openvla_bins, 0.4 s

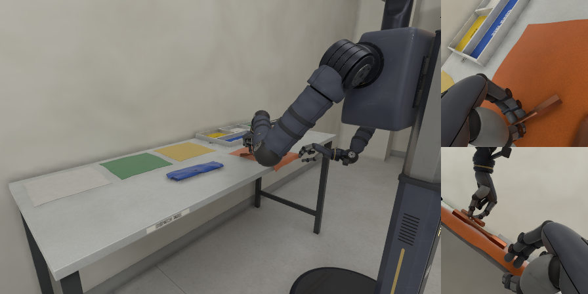R 424 55 1266, -78 48 41, -54 -84 -6, 13, tips 15 33 124, 24 61 125, 6 61 125, -10 41 66, -21 39 59. L 166 28 1238, 0 95 30, 28 29 -92, 4, tips 15 -37 124, 24 -56 125, 7 -56 125, -10 -43 56, -22 -41 51. Base. Camera 1211, 0 -96 -29

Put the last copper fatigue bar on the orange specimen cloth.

128 128 128 128 128 128 34 128 128 128 128 128 128 128 128 128 128 128 128 128 128 128 148 125 135 127 80 113 0 128 128 128 128 128 128 128 128 128 128 128 128 128 128 128 128 128 128
